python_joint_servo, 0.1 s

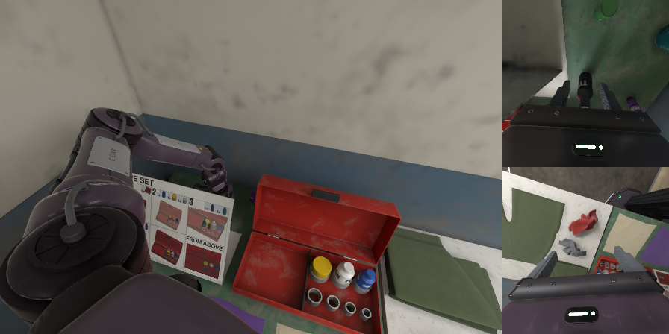R joints 15 130 -2 134 -70 37 89, 319 -352 412, 0 0 -100, -71 71 0, 110. L joints 78 70 -122 78 -41 12 35, 420 466 45, 6 -16 -99, 92 39 0, 56. Torso joints 853. Base. Head 43 43. Camera 115 57 770, 53 50 -68, 68 -73 0
right.servo_j([0.261, 2.273, -0.040, 2.336, -1.222, 0.654, 1.559])
right.gripper.move(0.110)
left.servo_j([1.367, 1.219, -2.131, 1.361, -0.722, 0.218, 0.608])
left.gripper.move(0.056)
torso.move(0.853)
base.move(0.000, 0.000, 0.000)
head.move(0.749, 0.750)

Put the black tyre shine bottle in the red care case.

left.servo_j([1.367, 1.222, -2.130, 1.366, -0.720, 0.212, 0.608])
left.gripper.move(0.016)
head.move(0.749, 0.752)
